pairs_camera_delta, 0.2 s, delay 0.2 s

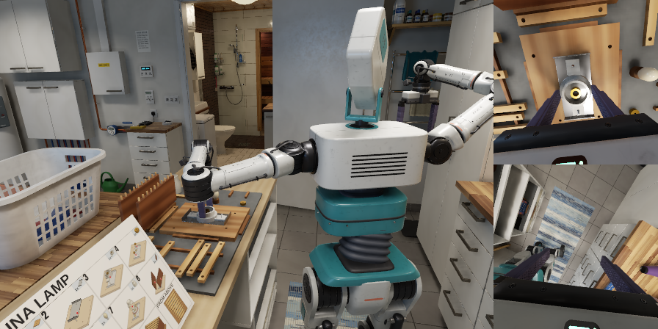R 719 -145 1344, 3 94 33, 100 -6 7, 128. L -163 181 1258, 3 94 33, 21 -33 92, 78. Base. Camera 647, -3 -94 -33

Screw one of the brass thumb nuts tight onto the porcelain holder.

R: position x=+0 y=+0 z=+0 | L: position x=+0 y=-6 z=-2 grip=+1 | base forward=+0 left=+0 turn_left=+0.0
